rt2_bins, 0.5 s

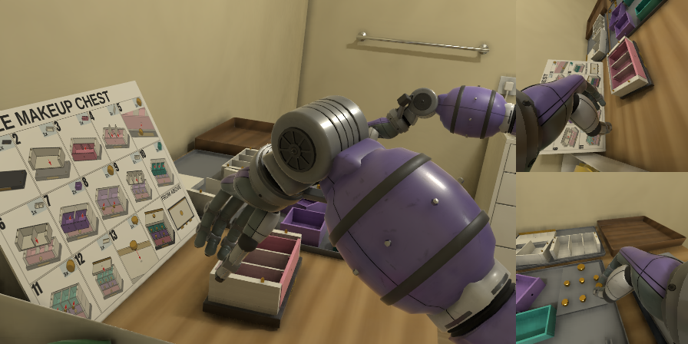R 596 -498 68, 25 49 -84, 86 -50 -3, 2, tips 18 35 124, 16 58 125, 6 45 62, -10 43 56. L 673 206 128, 39 18 -90, -42 91 0, 36, tips 15 -21 124, 21 -73 125, 4 -72 125, -13 -72 121. Base. Camera 500 728 426, 24 -92 -32, -95 -28 9

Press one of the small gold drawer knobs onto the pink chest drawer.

0 124 155 135 107 118 150 254 126 126 129 128 129 129 128 128 128 128 128 128 128 128 127 128 128 128 159 128 128 128 128 128 128 128 128 128 128 128 128 128 128 128
